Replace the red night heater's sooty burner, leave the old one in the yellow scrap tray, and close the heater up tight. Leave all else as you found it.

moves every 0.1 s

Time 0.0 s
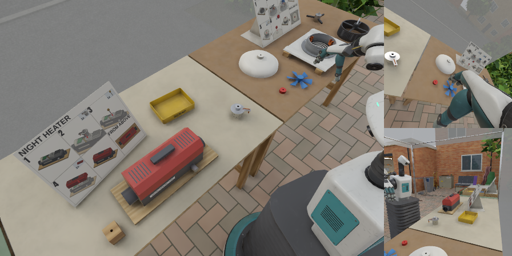C554 R634660441500600500460500592096t515488623i521606624m504606625r487607622l472604602e692584358

R499498499
R499495498
R500489498e503494499
R500481498501500500500e503485499
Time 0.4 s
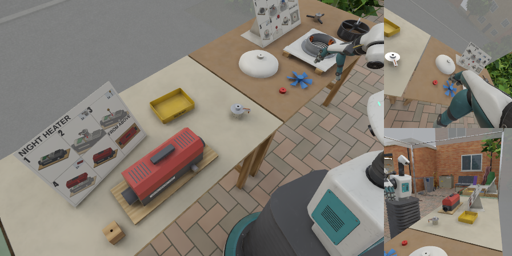C554 R634658440499600500460500592096t515488623i521606624m504606625r487607622l472604602e692583357

R500473498e499476498
R499470497e492470496
R498472498e492471497
R499474500e494473498
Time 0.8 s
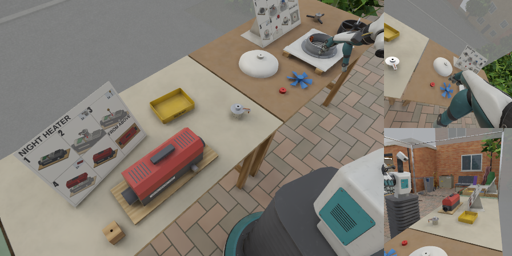C554 R634647440499600501460499592096t515488623i521606624m504606625r487607622l472604602e689571355

R499477500e497476500
R499477500e498477500
R499478499e499478501
R499477499e498477501
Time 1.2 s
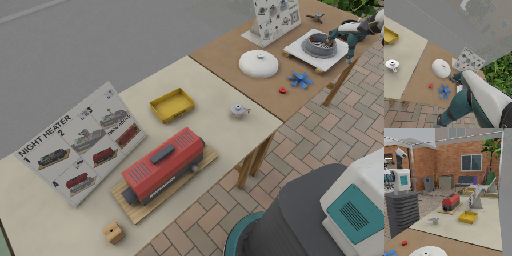C554 R635638440499600500460499592096t515488623i521606624m504606625r487607622l472604602e686560354

R499477499e498476500
R498478499e498477501
R498479500e500479502
R499483500e504483505
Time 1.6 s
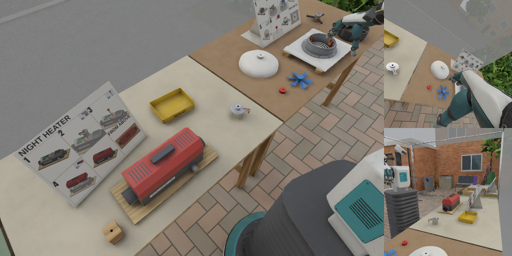C554 R634629440500600500460499592096t515488623i521606624m504606625r487607622l472604602e684550354

R500490500500500500500e507490505
Re506498505
R499500499
hold
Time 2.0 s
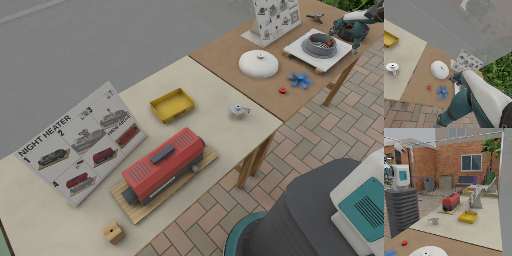C554 R635629440500600500460500592096t515488623i521606624m504606625r487607622l472604602e685547356

hold
hold
B500502502
B498507510
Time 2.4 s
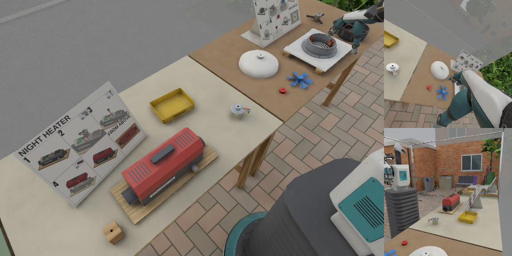C554 R634629440499600500459500591096t515488623i521606624m504606625r487607622l472604602e685547355

B495516521
B493524532
B491533542
B488540553
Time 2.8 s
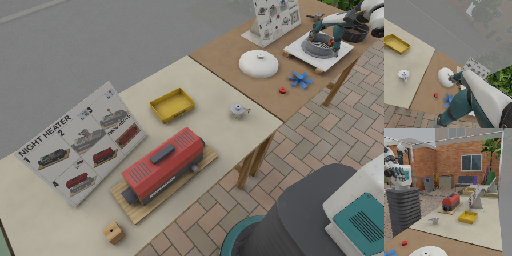C554 R611629435499600500450500587096t515488623i521606624m504606625r487607622l472604602e671546355

B485546561
B483551569
B482554573
B481558578
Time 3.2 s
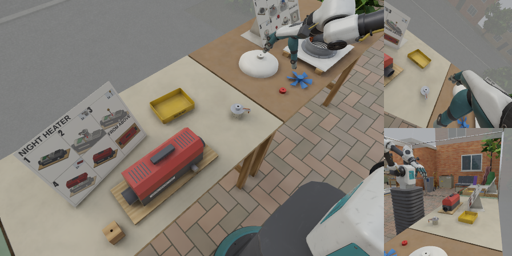C554 R568629416500600500434500575096t515488623i521606624m504606625r487607622l472604602e646547351

B480560581
B479561582
B479560581
B480559579
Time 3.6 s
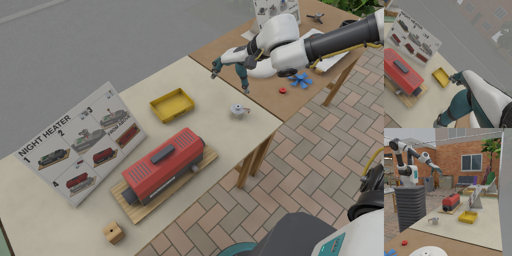C554 R523629384500600500419500558096t515488623i521606624m504606625r487607622l472604602e615547339

B482556575
B484551568
B485545561
B487539553
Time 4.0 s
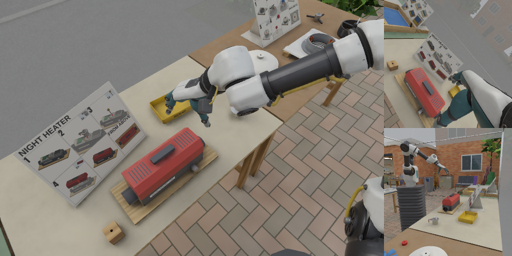C554 R493628351500600500409500542096t515488623i521606624m504606625r487607622l472604602e591548324

B490533544
B493525533
B495516522
B498508511
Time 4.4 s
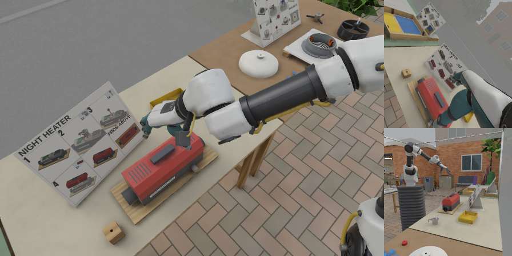C554 R482628334500600500406500534096t515488623i521606624m504606625r487607622l472604602e580548314

hold
hold
hold
hold
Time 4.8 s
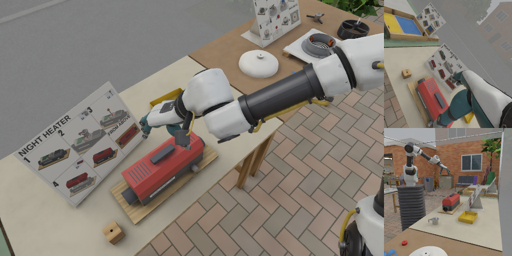C554 R482629335499600499406500534096t515488623i521606624m504606625r487607622l472604602e579548314

hold
R500498497
hold
R501498502
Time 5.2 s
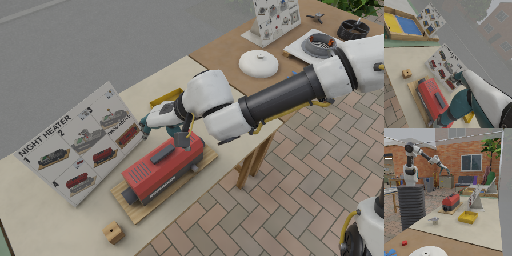C554 R482629335500600500406500533096t515488623i521606624m504606625r487607622l472604602e579547313

R501497504501499501500
R501497505502498501500
R501497506502498501500
R501496508502498501500
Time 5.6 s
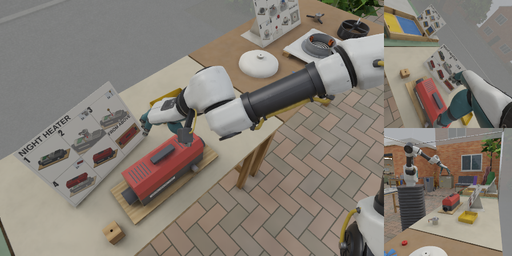C554 R483628338498600502405498531096t515488623i521606624m504606625r487607622l472604602e581549316

R502496510503498502500
R503497513504497502500
R503497515504497502500
R503497516504497502500
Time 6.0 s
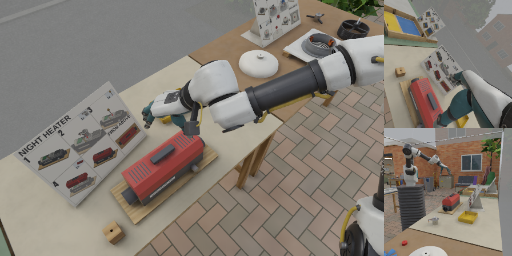C554 R484627344495600507404494527096t515488623i521606624m504606625r487607622l472604602e586555322

R503497518505497503500
R504498520505498503500
R504499521506498503500
R504500522507498503500
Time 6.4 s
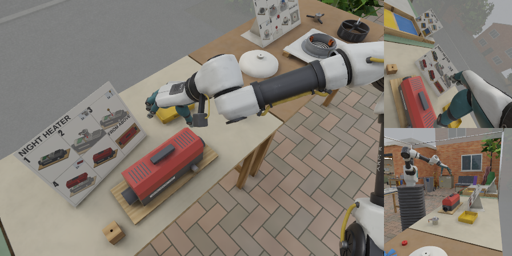C554 R485627353491599514404488523096t515488623i521606624m504606625r487607622l472604602e591565330

R505501524507498503500
R505503525507499504500
R505504525507500504500
R506506526508500503500
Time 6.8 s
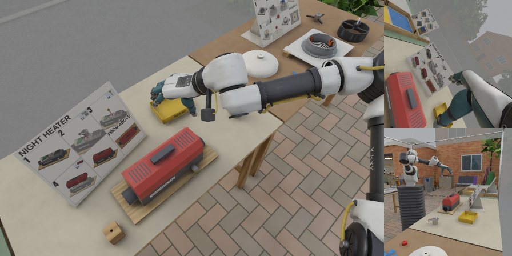C554 R487629365485596523404480521096t515488623i521606624m504606625r487607622l472604602e597580339

R506508527508501503500
R505510526508502503500
R505513525507502502500
R506515524507503502500
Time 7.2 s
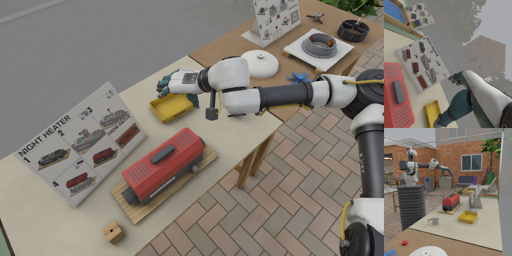C554 R489634376483593533405475520096t515488623i521606624m504606625r487607622l472604602e601599344

R505517522507504502500
R505519521507505501500
R505521520507505500500e494554500
R504522516506505500500e491557497
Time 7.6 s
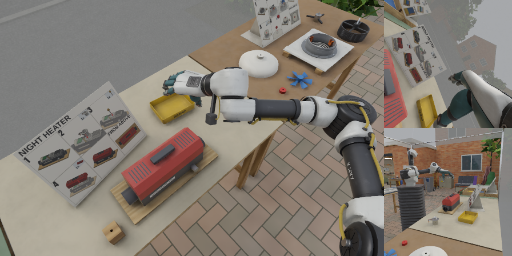C554 R492642386484589543407471524096t515488623i521606624m504606625r487607622l472604602e600622346

R502524513505506500500
R502525511505507499500
R501527508503507499500
R501527505501508499500
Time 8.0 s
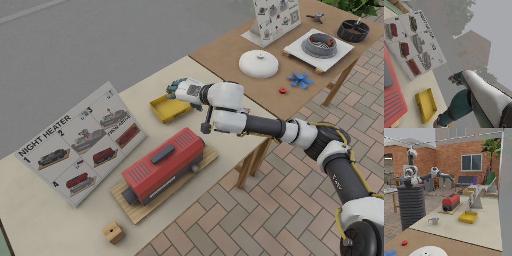C554 R493652390488587548409471530096t515488623i521606624m504606625r487607622l472604602e594644342

R500526502499509499500
R498525498497510499500
R495524495495510500500
R492523492493510500500
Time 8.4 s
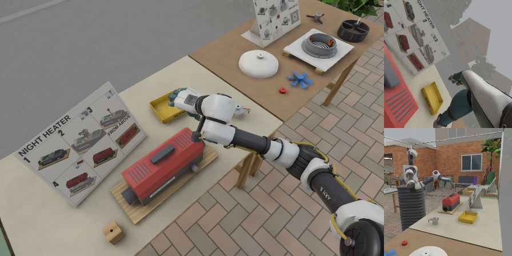C554 R492664390495590544415473545096t515488623i521606624m504606625r487607622l472604602e584660335

R490522489491510501500
R488519485489510501500
R487517483488510502500
R485514480488509502500
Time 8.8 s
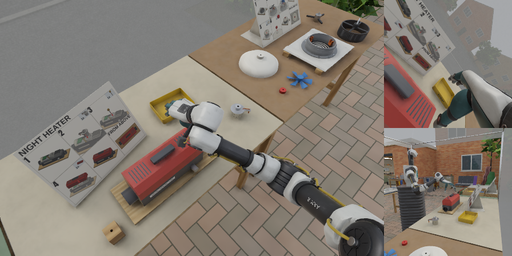C554 R487673384499595530423480560096t515488623i521606624m504606625r487607622l472604602e571670326

R483512479489508501500
R482510477489507501500
R483507477489506501500
R485505478490506501500
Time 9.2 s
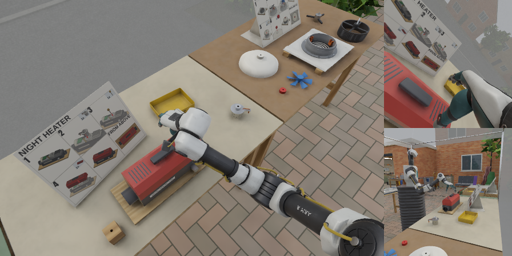C554 R480678374499599514429490570096t515488623i521606624m504606625r487607622l472604602e558674319

R485503479491505501500
R486502480493504500500
R488501482494502500500
R490500484495502500500
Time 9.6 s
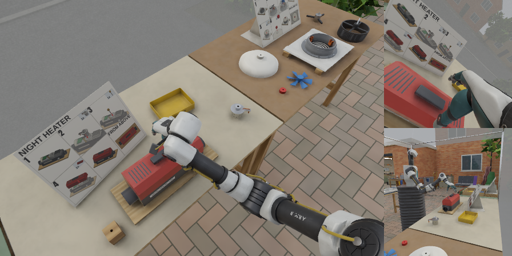C554 R474679367499600505433496574096t515488623i521606624m504606625r487607622l472604602e549675313

R493500487496502500500
R495498491497501500500
R497498494498500500500
hold
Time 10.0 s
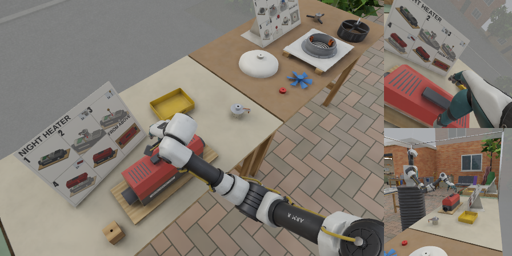C554 R472680363500600500434500575096t515488623i521606624m504606625r487607622l472604602e545675311

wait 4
R501497497
R501496497
hold
hold
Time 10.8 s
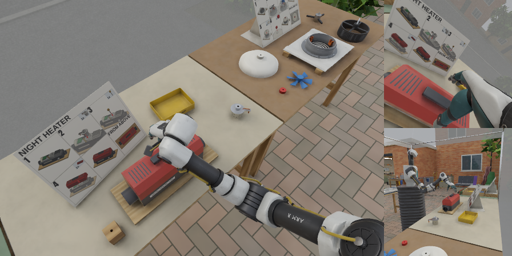C554 R472679363500600500434500575096t515488623i521606624m504606625r487607622l472604602e545675310

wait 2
Rr500499500
Ri501500500m501500500r500480501l501492504
Ri502500500m502500500r501448487l503463506
Ri502500500r502437457l507439486
Rr502458447l506447460
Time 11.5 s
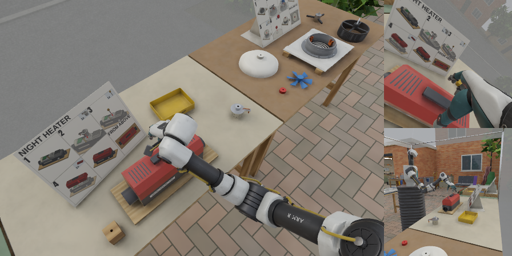C554 R472679363500600500434500575096t515488623i523605624m506606625r488554607l474565607e545675310

Rr502486461l505473456
Rr501499487l501496474
Rr500500498l500500491
Rr500500498 B500500501
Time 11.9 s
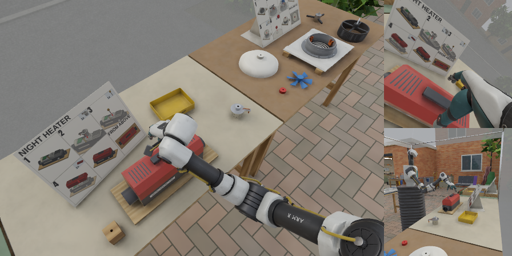C554 R472679363500600500434500575096t515488623i523606624m506606625r490540570l479539564e545675310

Rr500500498l500500498 B499502505
Rr500500498l500500498 B499504510
Rr500500498 B499504509
Rl500500498
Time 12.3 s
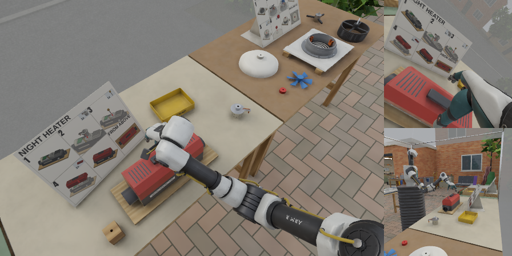C554 R469679360500600500432500574096t515488623i523606624m506606625r490540567l479539561e543675309

hold
hold
hold
hold
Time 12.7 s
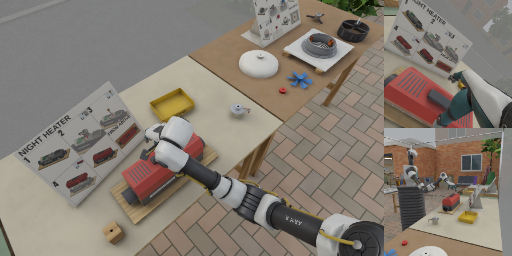C554 R469679360500600500432500574096t515488623i523606624m506606625r490540566l478539560e543675309

hold
R504497502500501500500
R507497506
R508498508500502500500
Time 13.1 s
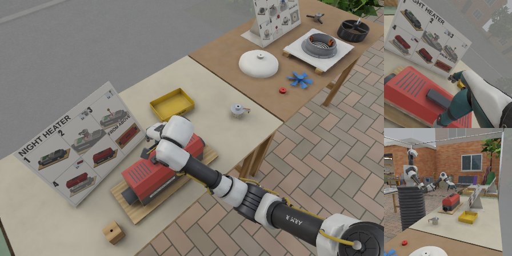C554 R470679361500600500433500574096t515488623i523606624m506606625r490540566l478539560e545675310

R505498506
R503498502
hold
hold
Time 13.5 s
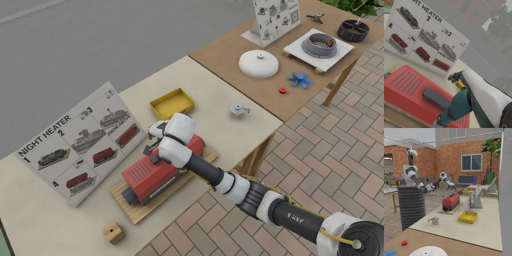C554 R472679363500600500434500575096t515488623i523606624m506606625r490540566l478539560e546674312

hold
R500508499t500511501i501485501m500488500
R500518499
R501523499t500513501i500487500m500488500
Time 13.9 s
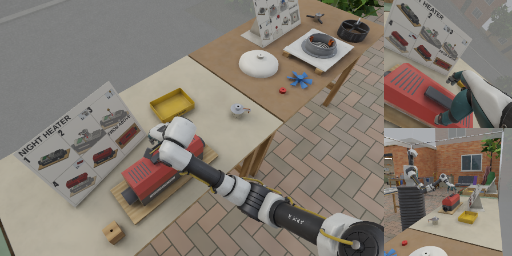C554 R471683363500600500434500575084t515496624i524593626m506597625r490540566l478539560e547676311

R501518499t500512500i500489500m500488500
R501514499t500513500i500488500m500488500
R501510498t500512500i500488500m500488500
R501505498t500511500i500495500m500489500
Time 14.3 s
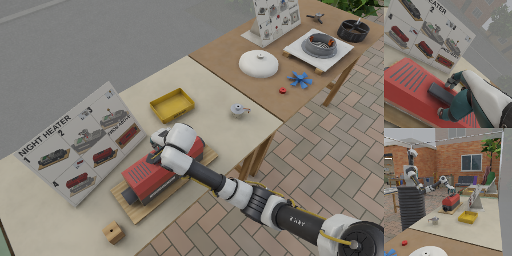C554 R472690363500600500434500575052t515512624i524578625m506581625r490540566l478539560e549678309

Rt500503500i500496500m500495500
R500498499t500503500m500496500
Rt500503500i500495500m500495500
Rt500504500i500495500
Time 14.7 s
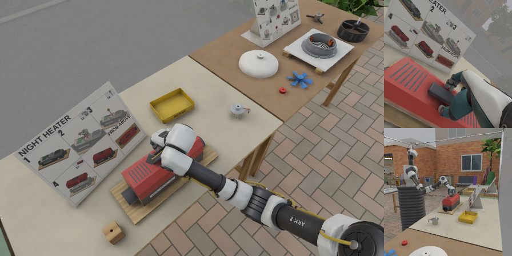C554 R472690363500600500434500575042t515517625i524574625m506574625r490540566l478539560e550678309

Rt500504500i500495500m501495500
Rt500505500i500495500m501495500
Ri500495500m500495500
Rt500505500i500495500m500495500
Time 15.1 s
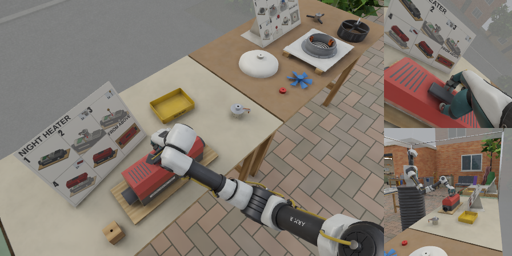C554 R471690363500600500434500575031t515522625i524568626m506569626r490540566l478539560e550678309

Rt500505500i500499500m500497500
Rt500505500m500500499
Rt500505500
Rt500505500
Rt500505499i499496499m500497499
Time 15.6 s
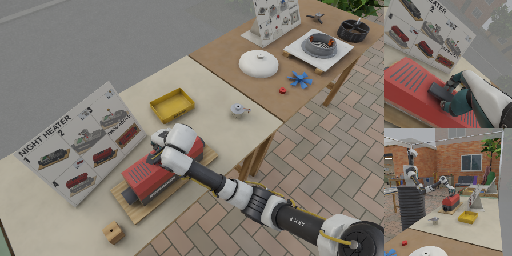C554 R472690363500600500434500575025t515528625i524568626m506568625r490540566l478539560e550678309

Rt501515495i499490497m499491497r500501498l501501498
Rt502526490i498484495m499486495r500500497l501500497
Rt503529488i498483495m499485494r500500497l501500497
Rr500500497l501500497
R501497499r500500497
R501492499r500500497l500500498
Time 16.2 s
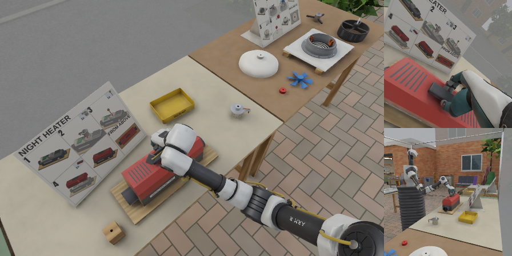C554 R471691363500600500434500575022t515530624i524567625m506567625r490540562l479539556e550678309

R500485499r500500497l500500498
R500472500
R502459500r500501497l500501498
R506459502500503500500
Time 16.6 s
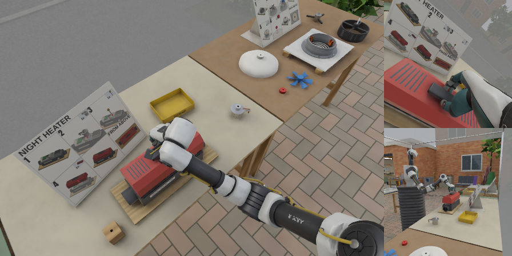C554 R472682363500600500434500575022t515530624i524567625m506567625r490540559l479540554e547675311

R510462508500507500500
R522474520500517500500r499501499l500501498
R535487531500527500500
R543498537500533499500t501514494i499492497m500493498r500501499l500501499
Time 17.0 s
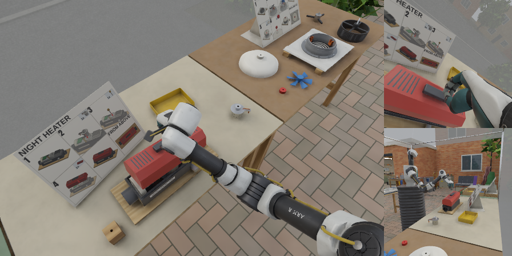C554 R480672371499600500452500588000t517549617i523556623m505555620r490541557l478541551e548671317

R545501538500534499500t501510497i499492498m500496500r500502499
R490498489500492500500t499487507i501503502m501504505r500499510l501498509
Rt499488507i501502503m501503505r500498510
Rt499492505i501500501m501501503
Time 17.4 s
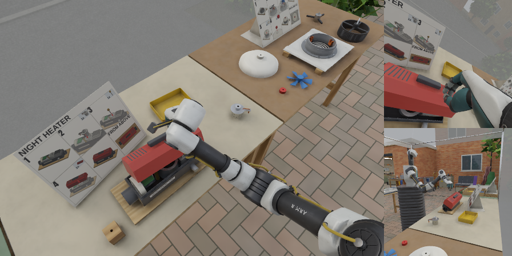C554 R482672373499600499457500590001t516542623i524558625m506557624r490540564l479539558e549670318

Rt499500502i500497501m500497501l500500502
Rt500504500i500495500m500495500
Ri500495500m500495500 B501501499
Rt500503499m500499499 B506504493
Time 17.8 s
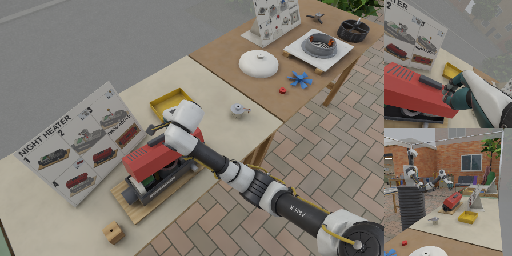C554 R482672373499600500457500590000t515542624i524554626m506553626r490540566l479539560e549670318

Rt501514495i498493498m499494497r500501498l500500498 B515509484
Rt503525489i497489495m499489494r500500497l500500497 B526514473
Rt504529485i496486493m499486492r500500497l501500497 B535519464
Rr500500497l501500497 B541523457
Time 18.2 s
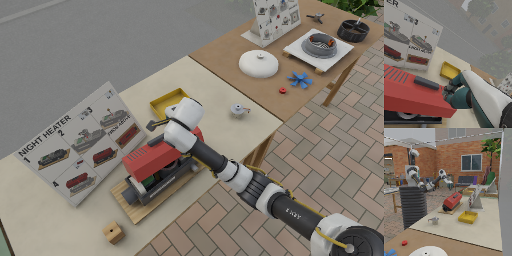C554 R483671376499600500463500593000t515547623i523552625m506551624r490540563l479539557e545670317

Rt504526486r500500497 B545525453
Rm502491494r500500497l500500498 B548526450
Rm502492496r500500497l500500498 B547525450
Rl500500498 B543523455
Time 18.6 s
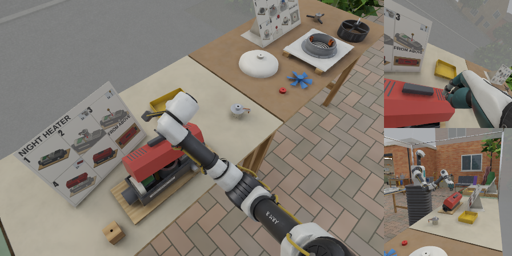C554 R483672383500600500476500597000t514551621i522554625m503547622r490540560l479539555e538670316

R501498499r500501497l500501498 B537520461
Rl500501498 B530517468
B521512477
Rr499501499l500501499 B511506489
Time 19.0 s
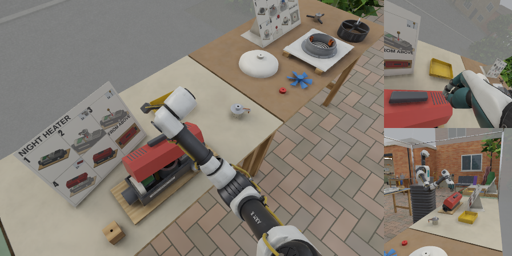C554 R484672388500600500486500599000t514551621i522554625m503547622r490541557l479540552e533670317

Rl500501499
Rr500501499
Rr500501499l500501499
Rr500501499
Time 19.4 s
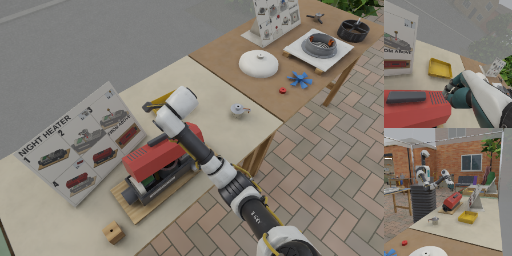C554 R485671389499600500486500599000t514551621i522554625m503547622r490542556l478541551e533670317

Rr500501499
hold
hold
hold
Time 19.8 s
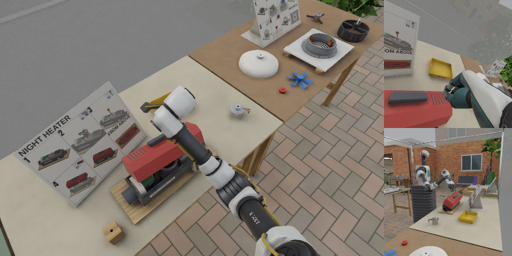C554 R484672389500600500486500599000t514551621i522554625m503547622r490543556l478542551e532670316

hold
hold
R490501498493493498500t504520489i498486494m502494496
R479505498486486496500t503504497i500498498m503505500r500499502l501499502
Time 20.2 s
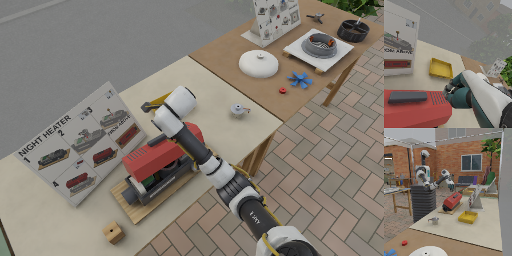C554 R483672388500600497483503599000t514551621i522554625m503547622r490543556l478542551e530669317

R470509498480480494500t501478503i502516500m503522503r500498506l500499504
R467512497478477494500t500464503i502522500m501528503r500498509l501498508
R471510496480478494500t499464503i501522500m501528503l500499504
R476507496483482495500
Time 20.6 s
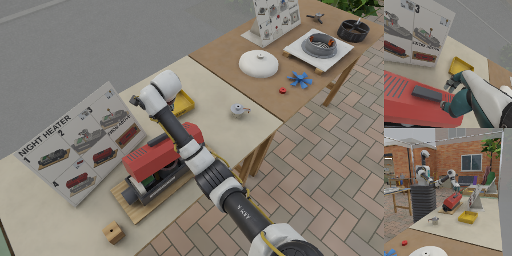C554 R473676387512595472460530586029t515527625i524571626m505570625r490540563l479540556e514657320

R480505497485485496500t500492500m501507500r500500502l500500502
R484504497488487497500m501502500l500500502
R488505496491490498500
R493508493494494498500l500499501
